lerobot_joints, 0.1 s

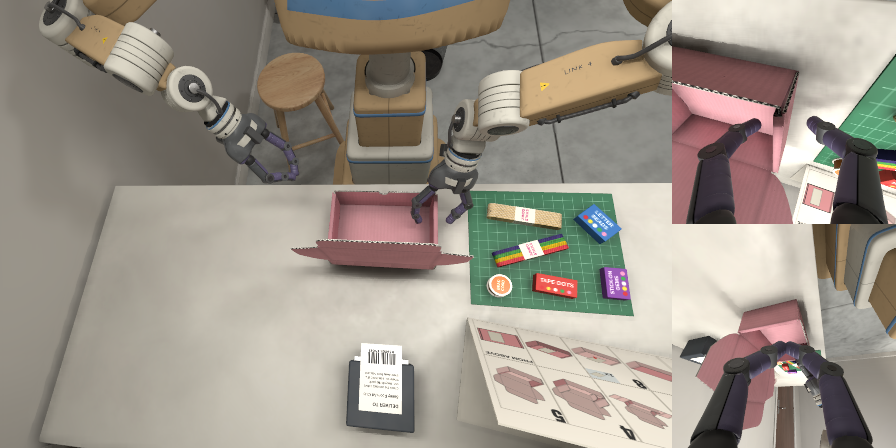R joints 62 59 -63 129 -66 -7 -7, 342 -188 970, 19 52 -83, -94 35 1, 0, tips 0 -4 146, 0 7 147. L joints 84 19 -119 111 -47 -41 91, 384 107 846, 41 -20 -89, -10 96 -27, 53, tips 0 35 146, 0 -35 147. Torso joints 550. Base. Camera 659 20 1573, -33 -16 -93, -8 99 -15
{"right_j1.pos": 62.5, "right_j2.pos": 58.8, "right_j3.pos": -63.3, "right_j4.pos": 128.5, "right_j5.pos": -66.4, "right_j6.pos": -6.7, "right_j7.pos": -7.1, "right_grip.pos": 0, "right_thumb_x.pos": 0.0, "right_thumb_y.pos": -3.9, "right_thumb_z.pos": 145.6, "right_index_x.pos": 0.0, "right_index_y.pos": 7.1, "right_index_z.pos": 146.8, "left_j1.pos": 83.7, "left_j2.pos": 18.8, "left_j3.pos": -118.7, "left_j4.pos": 111.0, "left_j5.pos": -47.3, "left_j6.pos": -40.6, "left_j7.pos": 91.5, "left_grip.pos": 42, "left_thumb_x.pos": 0.0, "left_thumb_y.pos": 35.0, "left_thumb_z.pos": 145.8, "left_index_x.pos": 0.0, "left_index_y.pos": -34.8, "left_index_z.pos": 146.8, "t1.pos": 550.3, "forward.pos": 0.0, "left.pos": 0.0, "turn_left.pos": 0.0}

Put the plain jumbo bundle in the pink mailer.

{"right_j1.pos": 62.5, "right_j2.pos": 58.8, "right_j3.pos": -63.3, "right_j4.pos": 128.5, "right_j5.pos": -66.4, "right_j6.pos": -6.7, "right_j7.pos": -7.1, "right_grip.pos": 0, "right_thumb_x.pos": 0.0, "right_thumb_y.pos": 6.9, "right_thumb_z.pos": 140.0, "right_index_x.pos": 0.0, "right_index_y.pos": -11.7, "right_index_z.pos": 137.6, "left_j1.pos": 85.0, "left_j2.pos": 19.0, "left_j3.pos": -117.9, "left_j4.pos": 113.0, "left_j5.pos": -49.6, "left_j6.pos": -40.4, "left_j7.pos": 93.7, "left_grip.pos": 43, "left_thumb_x.pos": 0.0, "left_thumb_y.pos": 35.1, "left_thumb_z.pos": 145.6, "left_index_x.pos": 0.0, "left_index_y.pos": -35.4, "left_index_z.pos": 146.6, "t1.pos": 550.3, "forward.pos": 0.0, "left.pos": 0.0, "turn_left.pos": 0.0}
